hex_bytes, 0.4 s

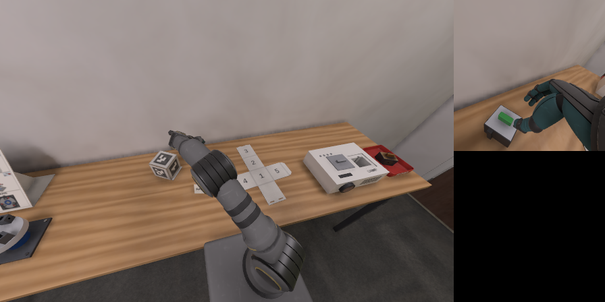R -168 570 588, -27 91 33, 77 0 64, 37, tips 13 13 105, 20 63 105, 5 63 105. Base. Camera 695, 0 72 70, 100 0 0

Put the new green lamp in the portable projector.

7FE7F680980080080095480081C7FA8068017FB8027F87F9800800800
